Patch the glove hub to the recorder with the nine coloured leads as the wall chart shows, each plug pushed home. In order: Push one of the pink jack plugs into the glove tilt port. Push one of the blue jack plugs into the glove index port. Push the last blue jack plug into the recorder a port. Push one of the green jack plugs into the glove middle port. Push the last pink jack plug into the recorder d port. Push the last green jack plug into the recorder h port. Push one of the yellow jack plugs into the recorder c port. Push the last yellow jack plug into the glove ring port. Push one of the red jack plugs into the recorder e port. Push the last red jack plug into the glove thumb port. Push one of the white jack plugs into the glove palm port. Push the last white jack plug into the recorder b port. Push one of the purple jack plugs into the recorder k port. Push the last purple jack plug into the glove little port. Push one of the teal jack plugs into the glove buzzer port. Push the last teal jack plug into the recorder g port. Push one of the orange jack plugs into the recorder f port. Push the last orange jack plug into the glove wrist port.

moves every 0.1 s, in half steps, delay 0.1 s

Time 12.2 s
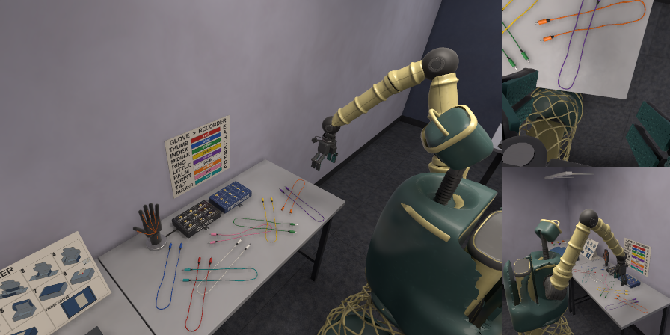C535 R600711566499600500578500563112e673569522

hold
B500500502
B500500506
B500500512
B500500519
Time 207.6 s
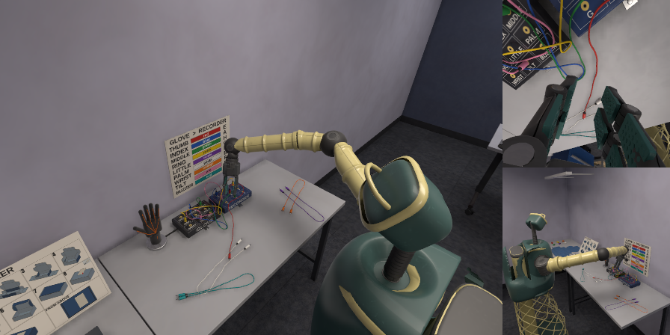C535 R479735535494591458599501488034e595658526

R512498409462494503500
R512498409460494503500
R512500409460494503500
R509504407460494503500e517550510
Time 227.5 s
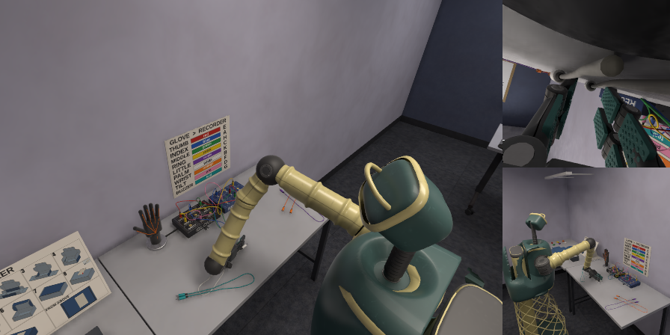C535 R490777495540530587409501542034e523659477

hold
R502502499
hold
hold
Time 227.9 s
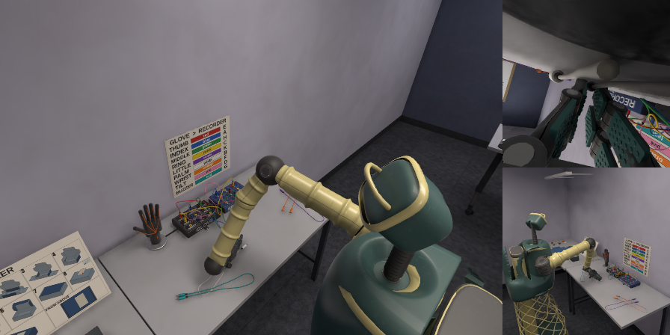C535 R490777495540530587409500542011e523659477

R502494499
R502482499
R499460503496502502500e517468510
R496436506492508506500e530442516
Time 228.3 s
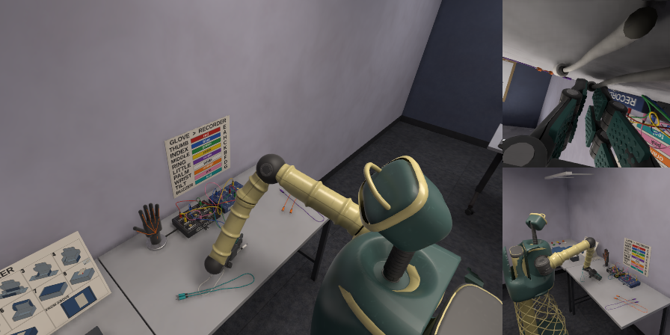C535 R490773495540531586409501542011e524655478

R493418514486514508500e533410502
R485410521479520511500e544406508
R478410531476524514500e561426533
R471410540475524517500e568444545
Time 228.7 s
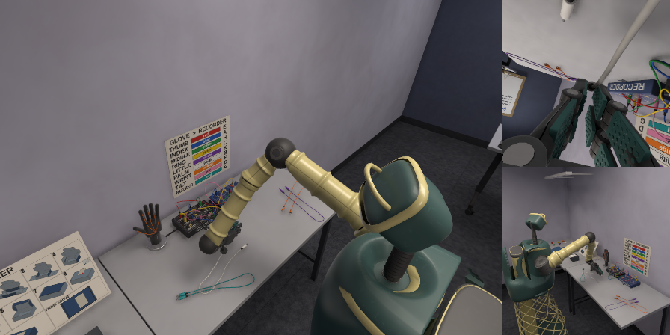C535 R486751500548549572417500556011e534637481

R470414547475524519500e566456544
R467416546477524518500e560468540
R464428545478524520500e553482539
R466452544479522522500e543498536
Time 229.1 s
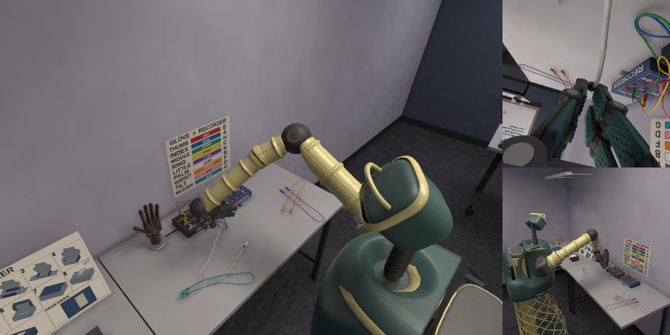C535 R480736509551566555427500568011e548630491

R467476546481522521500e534514536
R469494545481522521500e525526535
R468502543481524523500e525530535
R470504543484524524500e524530533
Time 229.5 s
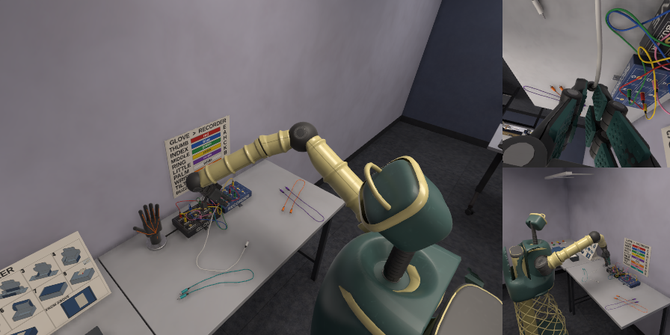C535 R472732519547581534440501580011e554635498

R467504542485522526500e524530531
R468506539485522528500
R468506537485522528500
R468506539488522529500
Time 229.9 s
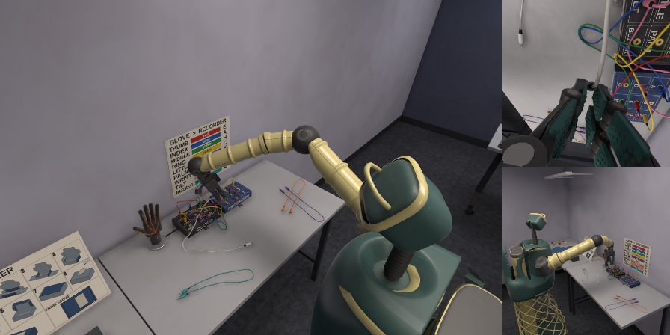C535 R465733528534593516455501589011e558641505

R468506537491524530500
R470508536491524530500e527530528
R467508535491522530500e527532528
R467508535492522529500
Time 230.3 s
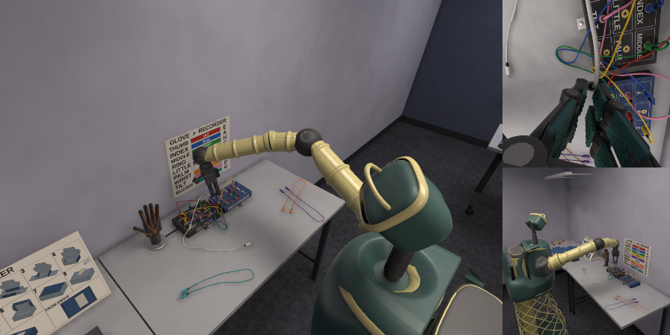C535 R457734538512599503473501596011e563647510

R466508533493522531500
R467510531496522532500
R473520528498524531500
R478538520498524531500
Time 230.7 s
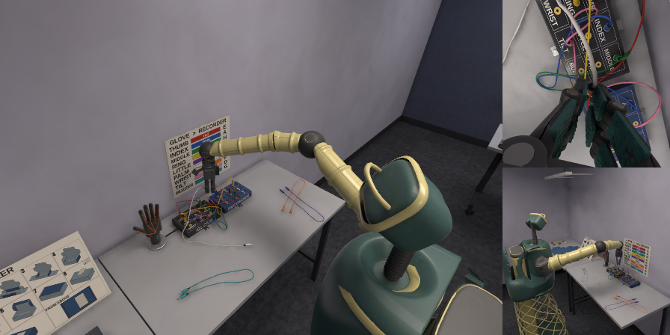C535 R450738545490599499491500600011e568652514

R485556511498522531500e544530529
R494570502500520530500e547532530
R499576498501516523500e533532523
R500572496501510513500e514532514
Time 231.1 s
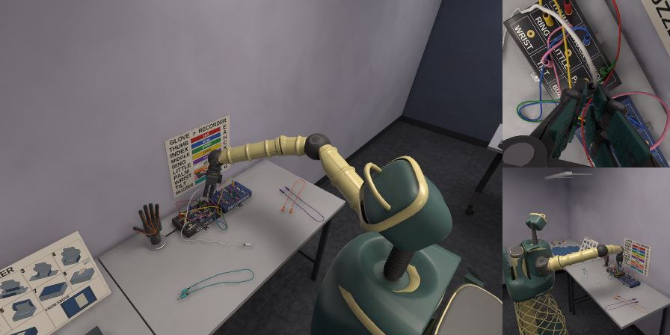C535 R449751546472596501503500600011e576658520

R500556494e502526506
R500540496
R501520497
hold
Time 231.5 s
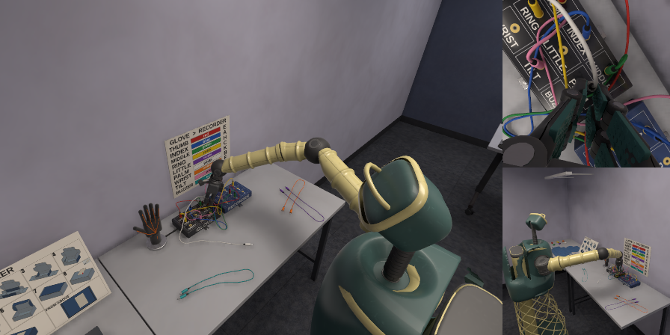C535 R449760546470595501505500600011e576663521

hold
hold
R498506496
R498512496
R499512498
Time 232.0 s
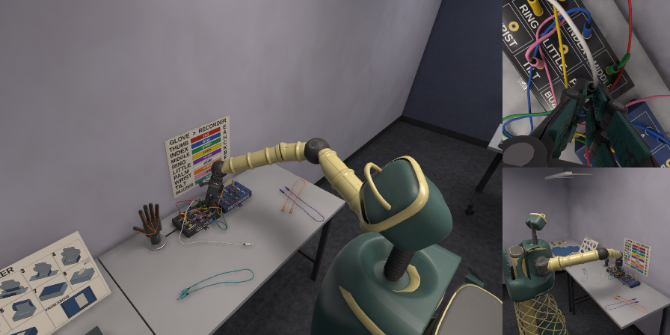C535 R449762545470595501505500600011e575663521

R500510500
R500508500
R499508498
R499508498
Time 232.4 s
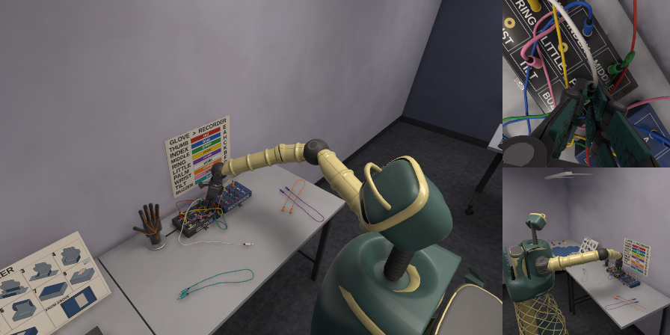C535 R449763545470595501505500600011e575664521

R499506498
R500506500500500500500
hold
R499504498
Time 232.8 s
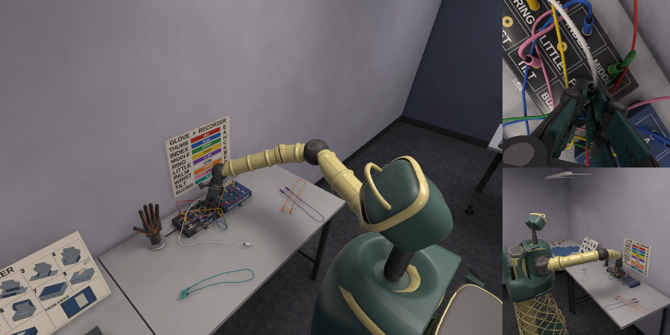C535 R449764545470595502505500600011e575665521

hold
hold
R499508498
R499516498
R499520498
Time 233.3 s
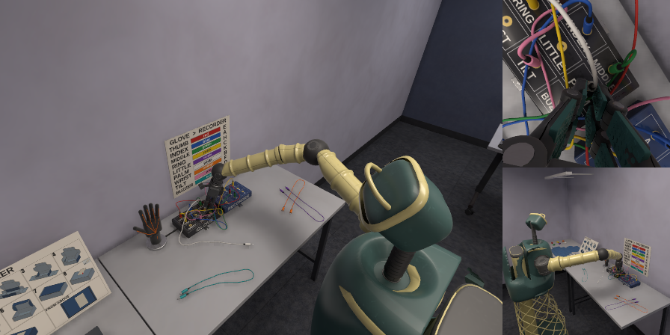C535 R449765545470595502505500600011e575665521

R499520498
R499522498
R499522498
hold
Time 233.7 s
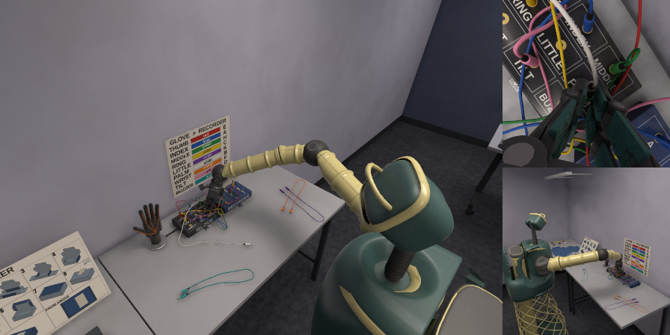C535 R449766545469595502505500600011e574666521

R499516498
R499508498
R499502498
R499500498e503504501
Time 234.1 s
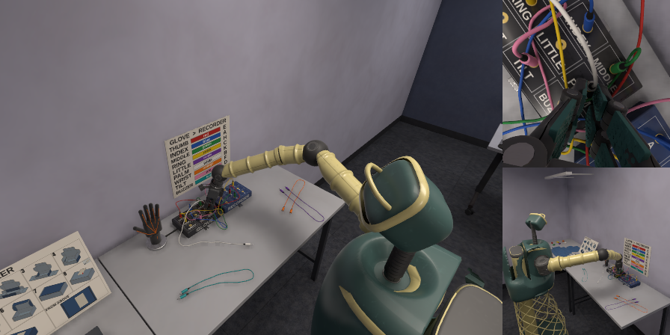C535 R449766545470595502505500600011e574666521

Re501506502
hold
hold
R499508498
R499516498
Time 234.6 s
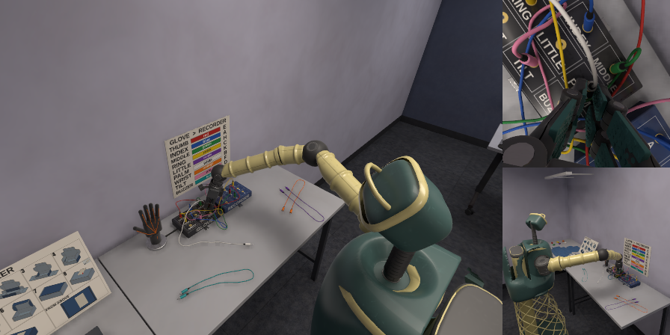C535 R449766545470595502505500600011e574666521

R499520498
R499522498
hold
R499518498
R499510498
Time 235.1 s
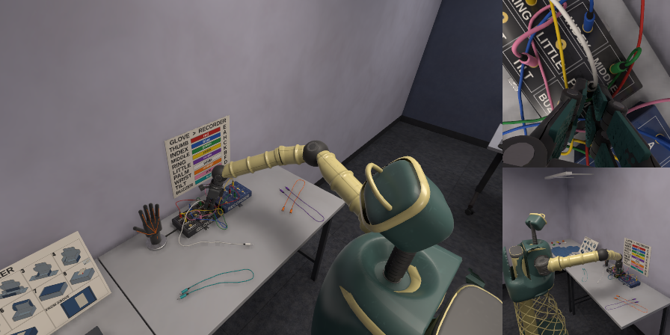C535 R449766545470595502505500600011e574666521

R499502498
R499500498
hold
hold
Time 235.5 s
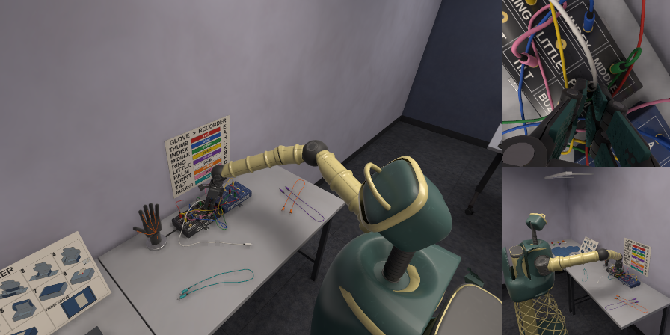C535 R449766545470596502505500600011e574666521

R499500498498500501514
R499500498498500501511
hold
hold
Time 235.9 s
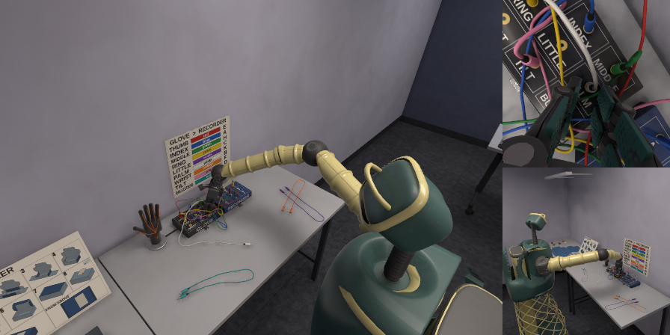C535 R449766545470595501505500600022e574666521

R503496501
R503482501
R500462500e512484502
R498436501e513474501
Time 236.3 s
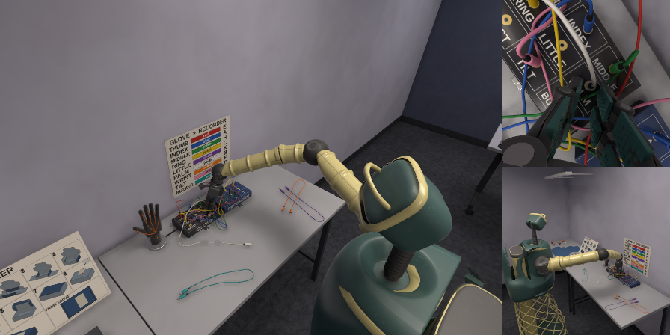C535 R449762545470595501505500600022e575664521

R497420499501500497500e508458494
R498414496500500496500e503452490
R503420492498498486512e489458485
R512434487498498473500e469464476
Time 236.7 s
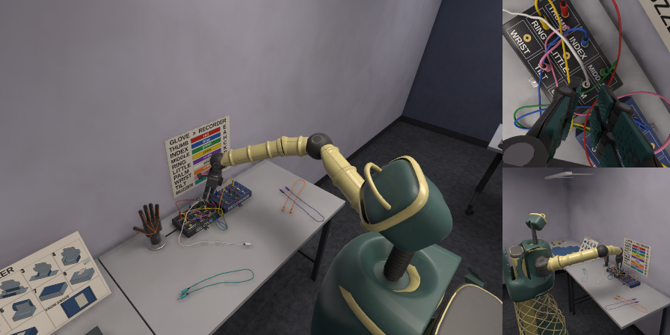C535 R449744545475597501505500600023e576654519

R519456477499498466500e456468471
R528476469499496461500e458478472
R539488462499496461500
R543492456499496461500
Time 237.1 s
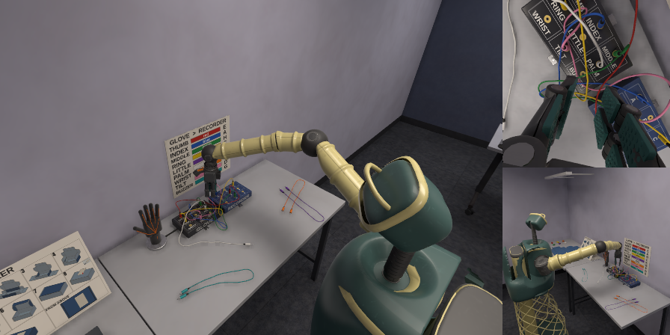C535 R456738538501600500503500600034e568648513

R544492454498496460500
R543492452498498460500
R543494452498498460516e464494476
R543494452498496460500
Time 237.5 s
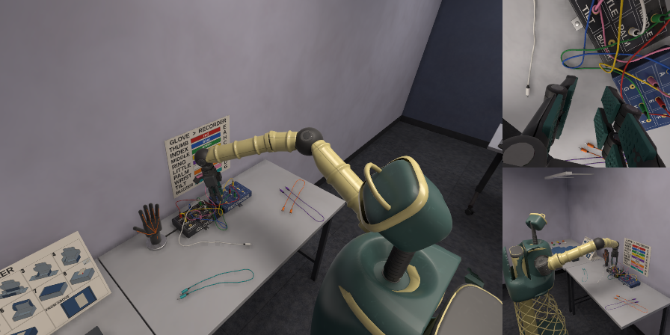C535 R465736528530596500501500600040e561644508

R544496454499496461500
R542496455499498461500
R541500453498498460500e461508475
R541510453500496459500e458510472
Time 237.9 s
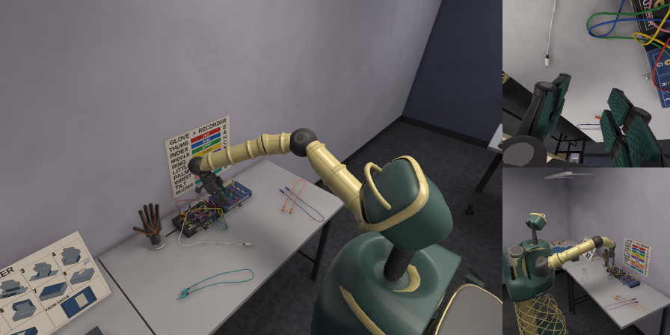C535 R476735517558581501498500600050e553643502

R541528453501496461500e445498456
R542544450501498461500e428494436
R542558450501498461500e417502424
R541568453501496461500e413518421
